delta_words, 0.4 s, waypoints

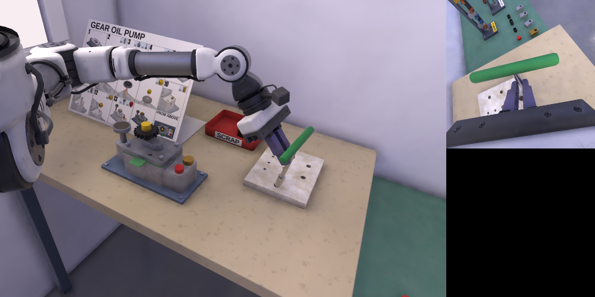R 162 378 513, 57 77 -29, -61 15 -78, 9. Base. Camera 517, 4 58 81, 100 -7 0

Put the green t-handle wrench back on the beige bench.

R right 4 down 4 near 76 tipaway 23 cw 17 tipleft 8 close 9 B500500500
